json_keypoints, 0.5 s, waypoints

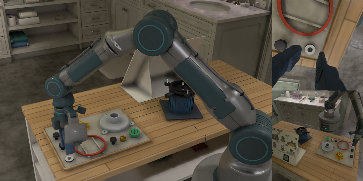R 400 457 66, -14 -1 -99, -99 -10 14, 37. Camera -511 624 805, 80 -37 -48, -41 -91 2
{"arm": {"points": [416.4, 458.9, 185.1, 427.8, 460.1, 62.4, 372.1, 454.3, 70.2]}}

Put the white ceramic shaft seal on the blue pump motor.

{"arm": {"points": [415.0, 458.9, 136.3, 426.4, 460.0, 13.6, 370.7, 454.3, 21.4]}}
